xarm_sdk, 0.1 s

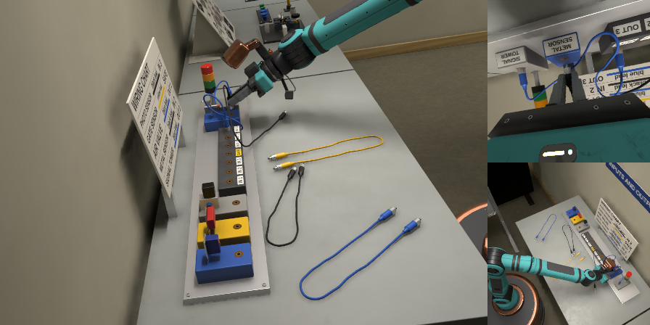R 651 -530 86, 81 -27 -52, 32 95 -1, 12. Camera 1005 703 627, -24 -83 -50, -93 35 -14
arm.set_servo_cartesian([651.1, -529.8, 85.7, -179.1, 58.8, 162.3])
arm.set_gripper_position(96)

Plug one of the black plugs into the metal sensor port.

arm.set_servo_cartesian([652.0, -529.7, 80.0, -179.1, 58.7, 162.2])
arm.set_gripper_position(2)
